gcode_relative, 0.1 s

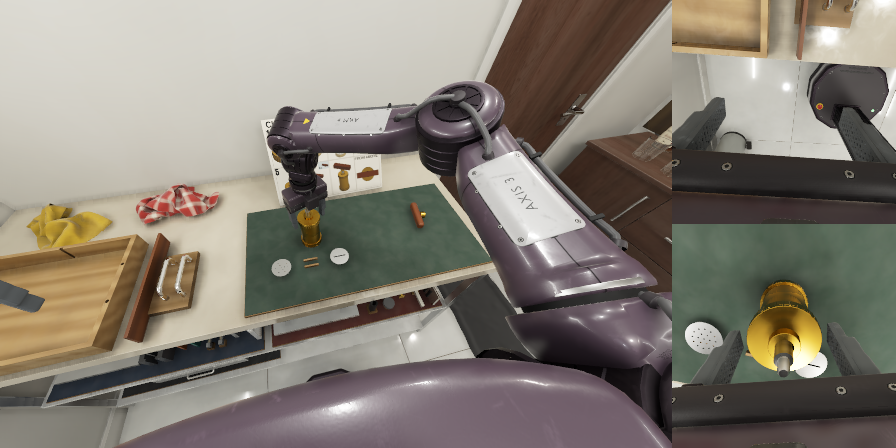R 569 -24 126, 0 0 -100, 39 -92 0, 81. L 341 472 292, 0 0 -100, 0 -100 0, 110. Base. Head -12 51. Camera 130 -13 631, 61 -13 -78, -21 -98 0

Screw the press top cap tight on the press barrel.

T1 G91 G1 X0.0 Y-0.4 Z1.1 A0.0 B0.0 C12.0 S80.5
